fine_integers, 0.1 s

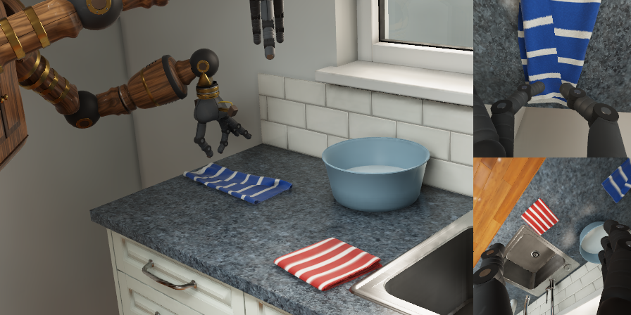R 686 31 445, 0 0 -100, 0 100 0, 126, tips 0 -75 145, 23 74 147, 0 74 147, -23 74 147. L 526 474 85, 3 -1 -100, -72 -70 -2, 19, tips 0 19 145, 23 -103 129, 0 -18 147, -23 -103 129. Camera 682 -1374 718, -5 94 -34, 100 3 -8
68569,3051,44543,8,-31402,-1,12610,0,-7531,14509,2303,7362,14674,0,7362,14674,-2303,7362,14674,52573,47434,8462,-28870,12237,-504,1924,0,1944,14519,2303,-10252,12931,0,-1750,14689,-2303,-10254,12912

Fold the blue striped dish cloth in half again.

68605,3074,44519,8,-31409,2,12610,0,-7528,14510,2303,7360,14675,0,7360,14675,-2303,7360,14675,48961,50282,8110,-29102,12034,-51,1931,0,1903,14507,2303,-10280,12908,0,-1823,14655,-2303,-10293,12865
